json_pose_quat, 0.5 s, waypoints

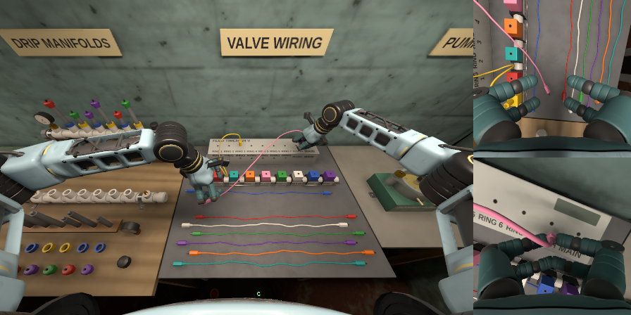R 629 -290 101, 28 14 -95, 37 -93 -3, 6, tips 19 -11 107, 19 10 107, -19 5 106, -19 -4 106. L 391 64 154, 6 -33 -94, -100 -6 -5, 35, tips 19 26 110, 19 -26 110, -19 -25 110, -19 25 110. Base. Head 0 49. Camera 133 -1 592, 66 0 -75, 0 -100 0
{"right": {"position": [0.629, -0.290, 0.101], "rotation": [0.042, -0.970, -0.186, -0.152], "gripper": 0.006, "thumb": [0.019, -0.011, 0.107], "index": [0.019, 0.010, 0.107], "middle": [-0.019, 0.005, 0.106], "ring": [-0.019, -0.004, 0.106]}, "left": {"position": [0.391, 0.064, 0.154], "rotation": [0.099, 0.714, -0.679, 0.138], "gripper": 0.035, "thumb": [0.019, 0.026, 0.110], "index": [0.019, -0.026, 0.110], "middle": [-0.019, -0.025, 0.110], "ring": [-0.019, 0.025, 0.110]}, "base": [0.000, 0.000, 0.000], "head": [-0.001, 0.850]}

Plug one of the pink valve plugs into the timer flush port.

{"right": {"position": [0.630, -0.289, 0.096], "rotation": [0.041, -0.969, -0.186, -0.154], "gripper": 0.000, "thumb": [0.019, 0.005, 0.093], "index": [0.019, -0.013, 0.082], "middle": [-0.019, -0.015, 0.083], "ring": [-0.019, 0.016, 0.083]}, "left": {"position": [0.379, 0.118, 0.155], "rotation": [-0.113, 0.699, -0.697, -0.115], "middle": [-0.019, -0.026, 0.110], "ring": [-0.019, 0.026, 0.110]}}
